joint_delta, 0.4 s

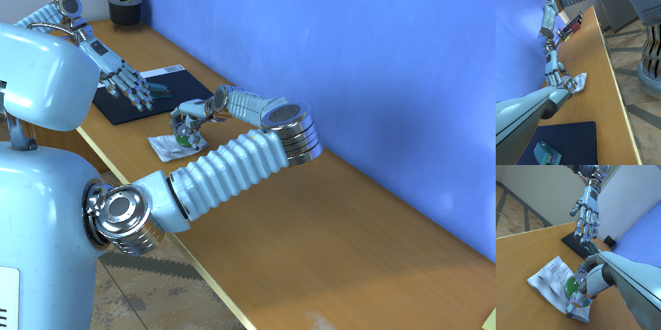R joints -44 128 60 104 126 -25 -21, 623 -171 31, 0 0 -100, 71 71 0, 67, tips 16 48 128, 25 129 128, 6 133 128, -11 129 123, -28 129 106. L joints 112 46 -62 47 118 -94 -76, 690 70 83, 13 22 -97, 25 94 25, 54, tips 57 -140 61, 29 -204 87, 4 -218 91, -19 -206 87, -45 -175 76. Torso joints 126. Camera -467 -413 750, 81 5 -58, 13 -99 9

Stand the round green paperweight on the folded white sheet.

R497500499501499504498485t500511500i499490500m500492500r500496500l500500500 L500500500499500500500499t501500500i500500500m500500500r500500500
